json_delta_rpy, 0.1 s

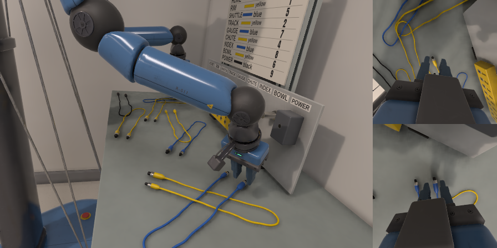R 545 -360 41, 35 24 -91, 58 -82 0, 27. L 501 223 124, 16 21 -96, 79 -62 0, 28. Base. Camera 241 -778 362, 28 88 -38, 96 -26 12

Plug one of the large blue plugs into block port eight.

{"right": {"position": {"x": -0.6, "y": 0.3, "z": -5.0}, "rotation": {"roll": 0.0, "pitch": 0.1, "yaw": 0.2}}, "left": {"position": {"x": -0.4, "y": -2.8, "z": -4.3}, "rotation": {"roll": 1.1, "pitch": -0.5, "yaw": 3.3}}}
